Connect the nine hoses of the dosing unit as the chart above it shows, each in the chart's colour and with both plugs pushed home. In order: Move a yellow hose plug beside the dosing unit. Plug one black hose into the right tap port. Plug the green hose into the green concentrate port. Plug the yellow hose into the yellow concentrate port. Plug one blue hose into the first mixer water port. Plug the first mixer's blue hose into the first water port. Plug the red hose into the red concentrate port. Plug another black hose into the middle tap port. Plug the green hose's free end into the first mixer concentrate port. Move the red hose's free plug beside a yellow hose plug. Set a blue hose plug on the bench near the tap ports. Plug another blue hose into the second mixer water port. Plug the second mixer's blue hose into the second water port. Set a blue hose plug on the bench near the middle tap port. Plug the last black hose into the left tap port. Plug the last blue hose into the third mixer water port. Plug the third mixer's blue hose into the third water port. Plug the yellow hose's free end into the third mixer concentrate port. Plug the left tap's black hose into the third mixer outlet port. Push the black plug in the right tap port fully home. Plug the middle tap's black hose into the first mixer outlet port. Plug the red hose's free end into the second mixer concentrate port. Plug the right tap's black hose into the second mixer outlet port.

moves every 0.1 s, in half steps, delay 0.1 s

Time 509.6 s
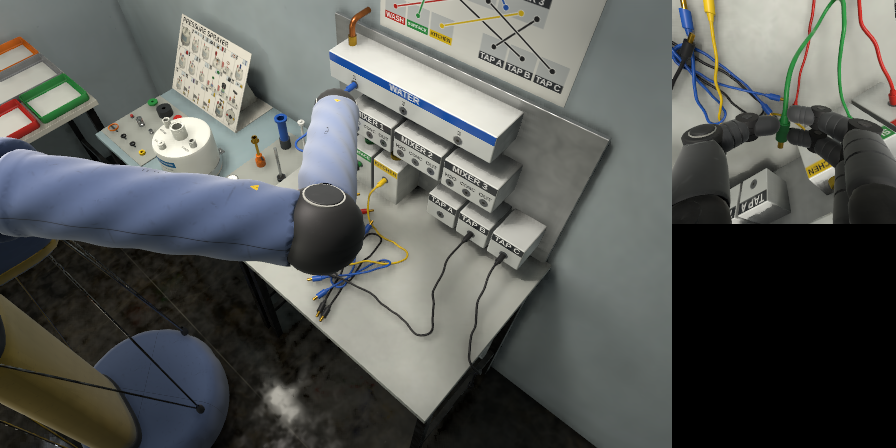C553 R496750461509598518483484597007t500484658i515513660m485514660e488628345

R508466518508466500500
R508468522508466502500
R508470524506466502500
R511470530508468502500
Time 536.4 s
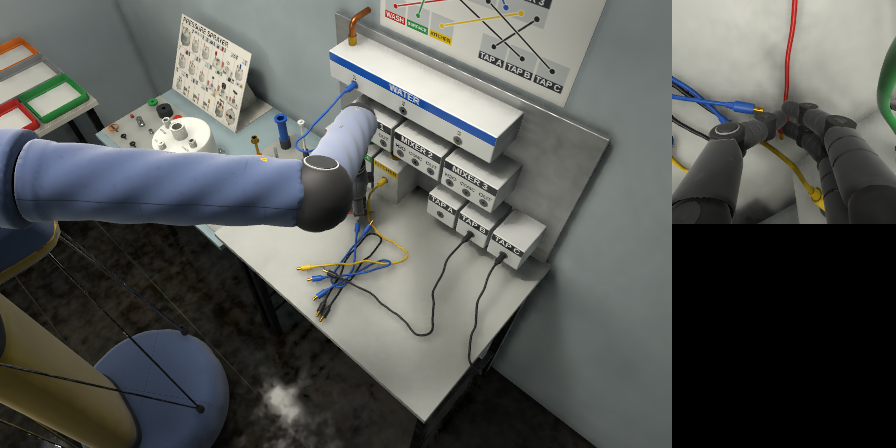C553 R504782476503600507497493600000t500493676i515505677m485507677e485645375

R496484488502500498500t500477501i500517501m500518501
R494476480502500496500t500471501i500534501m500525501
R493472474t500475501m500527501
R493468464500500496500t500483500
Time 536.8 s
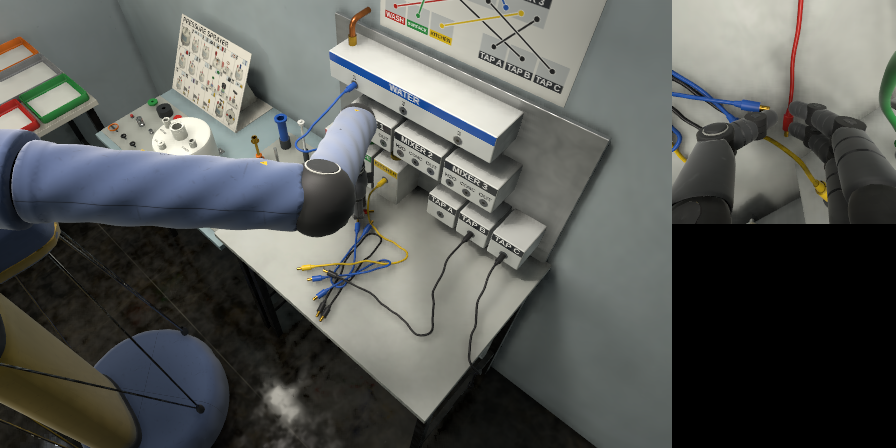C553 R503779473504600508496492600024t500474677i515521678m485521678e486644371

R493468456500500496500m500511500
R495470450500500496500t500496500i500503500
R495476450
R495480456500500498500e501486458
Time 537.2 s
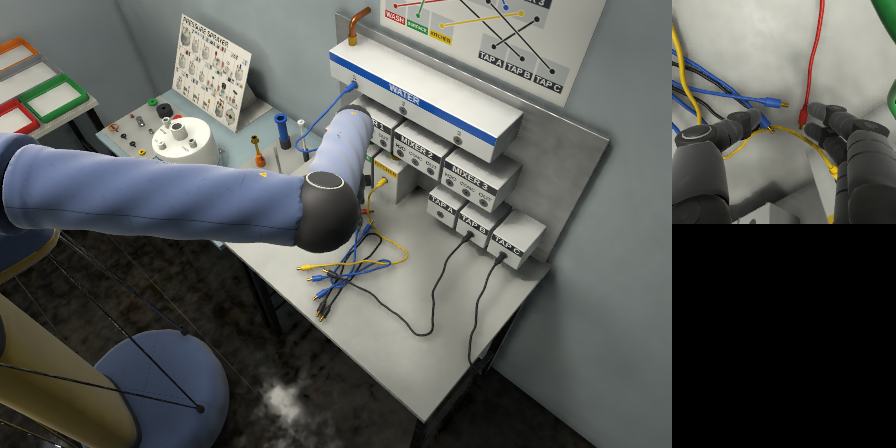C553 R503773465507599508496492600059t500458677i515540678m485540678e487640360

R495484466500500498500
R498486476500500498500
R498490482
R498492492
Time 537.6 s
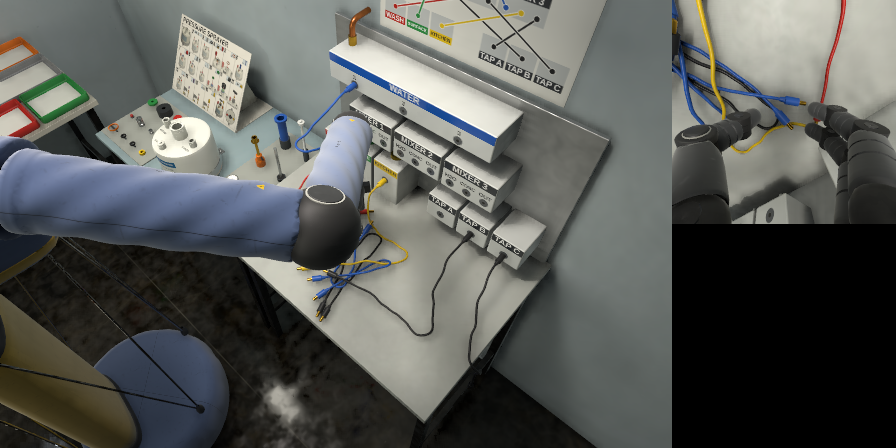C553 R503770457509599508496492600060t500458677i515540678m485540678e487637352

hold
hold
hold
Rt500496501i500504501m500504501
Rt500482504i500517503m500517503
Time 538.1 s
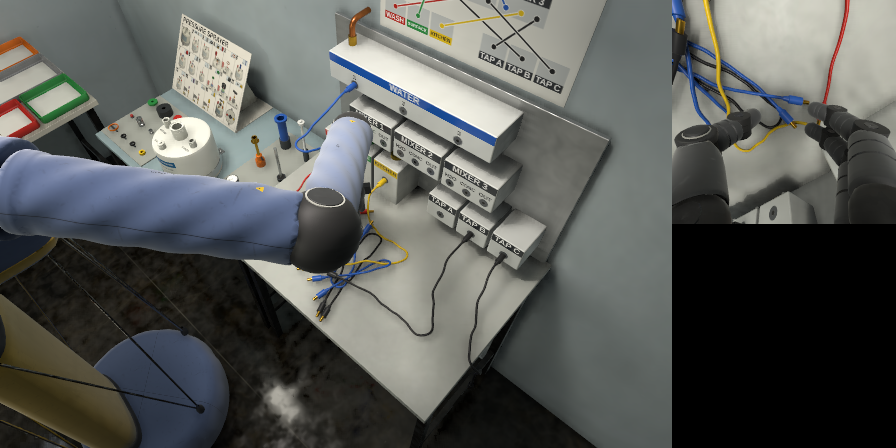C553 R503769456509599508496492600060t500458677i515540678m485540678e487637351

Rt500467504i500536503m500536503
Rt500460500i500538500m500538500
Rt500470497i500533496m500534496
Rt500481495i500519496m500519496
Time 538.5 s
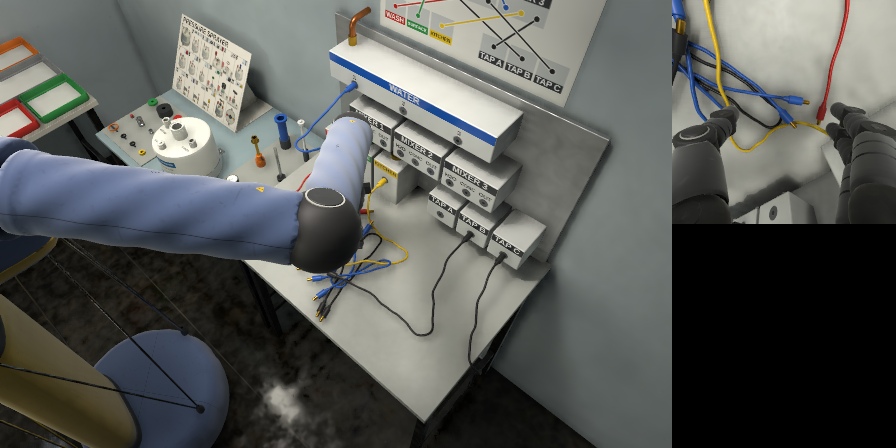C553 R503769456509599508496492600133t500421680i515577681m485577681e487637351

Rt500492498
Rt500495498
hold
Rt500501499i500498500m500498500
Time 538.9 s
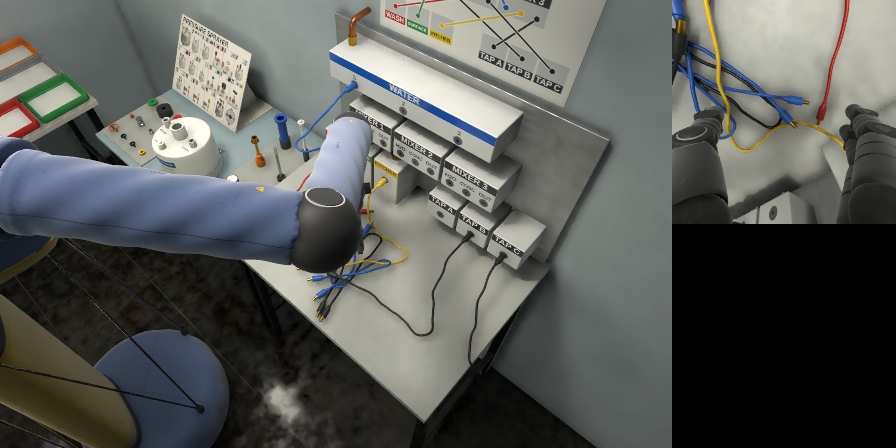C553 R503769456509599508496492600152t500409677i515591678m485590678e487637351

Rt500510500i500490500m500490500
Rt500513500i500488500m500488500
Rt500512500i500489500m500489500
Rt500509500i500489500m500489500
